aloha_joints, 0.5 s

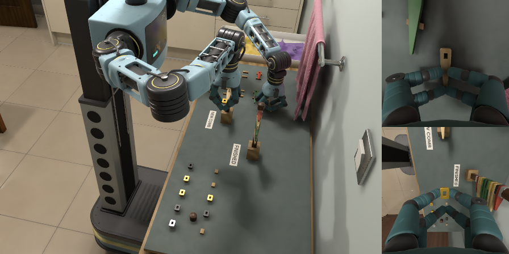R joints 100 42 -92 122 98 -91 77, 376 -109 233, 0 -1 -100, 100 5 0, 10, tips 19 -14 131, 19 12 131, -19 6 129, -19 -5 128. L joints 73 36 -95 81 -102 73 66, 516 181 23, 0 -1 -100, 95 32 0, 5, tips 19 11 108, 19 -11 107, -19 -6 108, -19 7 108. Torso joints 704. Base. Camera 527 -1064 976, -20 73 -66, 96 27 2
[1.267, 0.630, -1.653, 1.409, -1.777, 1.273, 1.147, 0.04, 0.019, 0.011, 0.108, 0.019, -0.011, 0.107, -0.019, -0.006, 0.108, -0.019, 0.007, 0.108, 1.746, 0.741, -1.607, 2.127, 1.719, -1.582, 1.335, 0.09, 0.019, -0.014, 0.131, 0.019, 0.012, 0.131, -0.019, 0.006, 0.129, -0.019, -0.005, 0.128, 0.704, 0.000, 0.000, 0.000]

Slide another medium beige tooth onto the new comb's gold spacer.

[1.265, 0.630, -1.653, 1.408, -1.777, 1.270, 1.146, 0.02, 0.019, 0.010, 0.108, 0.019, -0.009, 0.107, -0.019, -0.003, 0.105, -0.019, 0.004, 0.105, 1.790, 0.370, -1.557, 1.924, 1.786, -1.587, 1.509, 0.00, 0.019, -0.002, 0.126, 0.019, -0.007, 0.122, -0.019, -0.006, 0.122, -0.019, 0.007, 0.122, 0.705, 0.000, 0.000, 0.000]
